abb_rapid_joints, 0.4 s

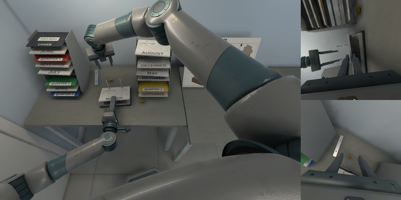R joints 91 -2 -120 54 -91 53 -121, 817 34 142, 37 2 -93, 6 -100 1, 61. L joints 28 28 -80 104 -52 -61 4, 611 36 58, 96 -23 -15, -15 3 -99, 14. Torso joints 742. Base. Camera 124 -21 715, 53 -18 -83, -31 -95 0
T_ROB_R: MoveAbsJ [91.2,-1.8,-120.4,54.4,-91.0,53.2,-121.4], vmax, fine, tool0;
T_ROB_R: g_MoveTo 60.8;
T_ROB_L: MoveAbsJ [27.8,27.6,-80.4,103.9,-52.0,-61.4,3.9], vmax, fine, tool0;
T_ROB_L: g_MoveTo 14.0;
Set_torso [741.9];
Set_base [0.0,0.0,0.0];

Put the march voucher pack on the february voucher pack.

T_ROB_L: MoveAbsJ [28.5,27.6,-80.3,104.6,-45.2,-61.6,0.0], vmax, fine, tool0;
T_ROB_L: g_MoveTo 19.0;
Set_base [-0.1,-0.1,0.0];
